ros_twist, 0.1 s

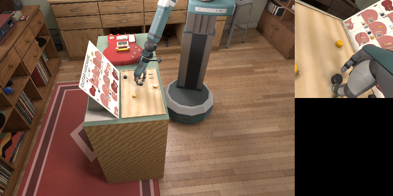R 652 -320 891, 0 0 -100, 87 -50 0, 20, tips 15 22 124, 16 72 125, 7 43 74. Base. Camera 1562 -25 1728, -67 -19 -72, -25 97 -2

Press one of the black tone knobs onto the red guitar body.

twist: {linear: {x: -0.002, y: -0.001, z: -0.024}, angular: {x: 0.00, y: 0.00, z: 0.00}}
gripper: {position: 0.020}
thumb: {thumb_x: 0.000, thumb_y: 0.000, thumb_z: 0.000}
index: {index_x: 0.000, index_y: 0.000, index_z: 0.000}
middle: {middle_x: 0.000, middle_y: 0.000, middle_z: 0.000}
cmd_vel: {linear: {x: 0.000, y: 0.000}, angular: {z: 0.00}}
